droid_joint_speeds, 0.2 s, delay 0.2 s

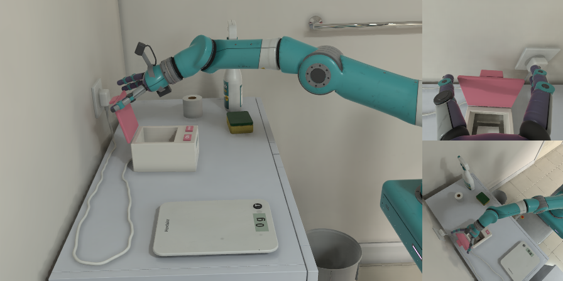R joints 24 66 29 36 34 26, 765 -231 973, 91 -3 -41, 0 -100 9, 106, tips 0 -71 118, 10 66 122, -10 68 120. Torso joints 450. Camera 549 817 1320, 0 -91 -41, -100 1 -3

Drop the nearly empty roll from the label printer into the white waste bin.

[0.02, -0.40, 0.77, 0.62, -0.27, -0.55, 0.00, 0.000, 0.000, 0.000, 0.000, 0.000, 0.000, 0.000, 0.000, 0.000, 0.001]
